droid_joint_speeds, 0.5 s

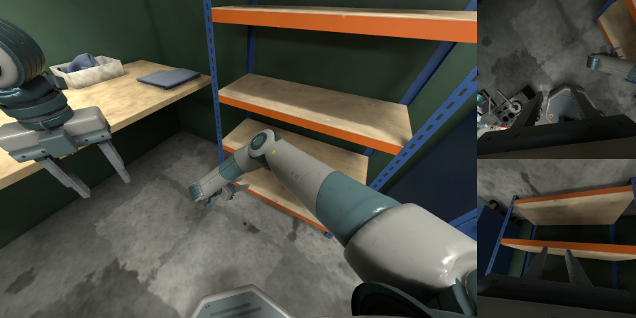R joints 77 -4 -133 72 -121 102 156, 650 -152 504, 38 -80 -47, 90 43 0, 46. L joints 103 50 -75 130 -68 104 -78, 432 232 877, 0 1 -100, 33 -94 -1, 70. Torso joints 459. Base. Head -12 44. Camera 135 -15 1188, 70 -15 -70, -21 -98 0

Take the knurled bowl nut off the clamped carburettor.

[0.02, 0.01, 0.00, 0.03, 0.01, 0.01, 0.00, 0.64, 0.03, 0.00, -0.01, -0.02, 0.02, 0.00, -0.01, 0.45, -0.022, 0.000, 0.000, 0.000, 0.00, 0.00]
